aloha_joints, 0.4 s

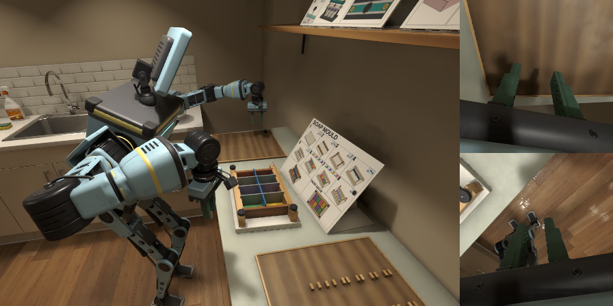R joints 152 69 -112 115 -73 96 59, 420 -360 201, 0 0 -100, -24 -97 0, 22. L joints 111 68 -76 83 87 -99 -74, 514 499 122, 0 -1 -100, -100 -2 0, 40. Torso joints 417. Base. Camera 575 -847 674, -15 86 -49, 99 15 -4
[1.931, 1.183, -1.331, 1.449, 1.527, -1.728, -1.292, 0.36, 2.652, 1.207, -1.949, 2.010, -1.278, 1.680, 1.021, 0.20, 0.417, 0.000, 0.000, 0.000]

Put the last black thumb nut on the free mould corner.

[1.912, 1.029, -1.368, 0.933, 1.463, -1.629, -1.530, 0.36, 2.648, 1.207, -1.951, 2.011, -1.280, 1.677, 1.021, 0.20, 0.419, 0.000, 0.000, 0.000]
